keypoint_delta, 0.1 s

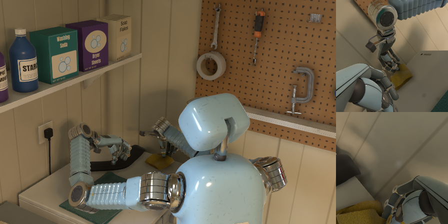R 27 936 1727, -3 99 -11, 23 11 97, 0, tips 16 78 127, 26 94 127, 6 94 127, -11 90 123, -28 93 106. L -171 883 1563, 6 100 6, -72 8 -69, 37, tips 16 -62 127, 24 -116 127, 7 -116 128, -11 -117 122, -27 -120 107. Camera 1836, 2 39 92, 100 -5 0

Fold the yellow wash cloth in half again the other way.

R498498504500501503500500503t501512496i498494498m500496499r500500500l500500500 L500500500503500503497501497t500501499i501500500m500500500r500500500l500500500
